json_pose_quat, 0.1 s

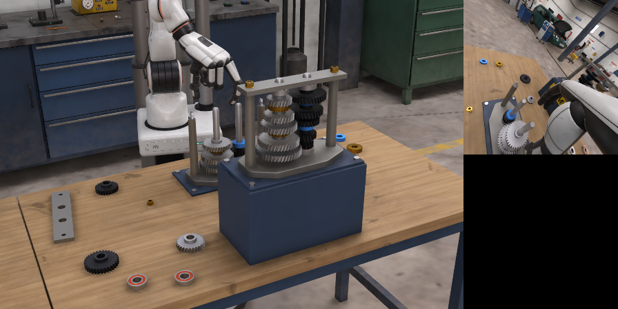R 467 129 1068, 1 0 -100, 56 83 1, 98, tips 21 7 177, 34 126 178, 9 126 178, -14 57 93, -30 55 84. Base. Camera 2159 -73 1676, -90 13 -43, 16 99 -2
{"arm": {"position": [0.467, 0.129, 1.068], "rotation": [0.005, 0.290, 0.957, 0.003], "gripper": 0.098, "thumb": [0.021, 0.007, 0.177], "index": [0.034, 0.126, 0.178], "middle": [0.009, 0.126, 0.178], "ring": [-0.014, 0.057, 0.093], "little": [-0.030, 0.055, 0.084]}, "base": [0.000, 0.000, 0.000]}

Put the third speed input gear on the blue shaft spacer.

{"arm": {"position": [0.467, 0.129, 1.071], "rotation": [0.002, 0.289, 0.957, 0.001]}}
